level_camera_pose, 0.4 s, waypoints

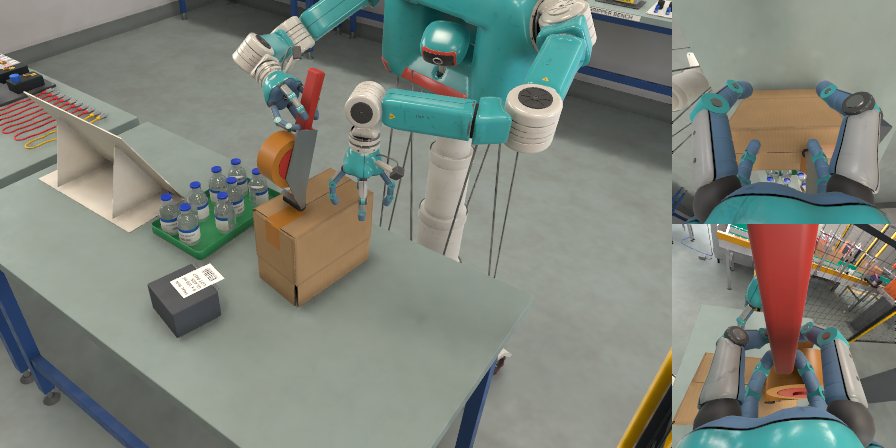R -54 564 1074, 56 35 -76, -82 39 -42, 27, tips 0 -20 122, 20 0 122, 0 21 122, -21 0 122. L 61 695 983, -1 100 0, -1 0 -100, 91, tips 0 52 123, 51 0 124, 0 -52 123, -51 0 123. Base. Camera 969, 1 61 79, 100 -1 0
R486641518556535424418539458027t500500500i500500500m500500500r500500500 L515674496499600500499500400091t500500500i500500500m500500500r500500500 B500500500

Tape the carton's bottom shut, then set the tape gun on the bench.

R489642516558535426420540456012t499524485i464506474m498458459r541504462 L518674494499600500501500400090t500500501 B499501494
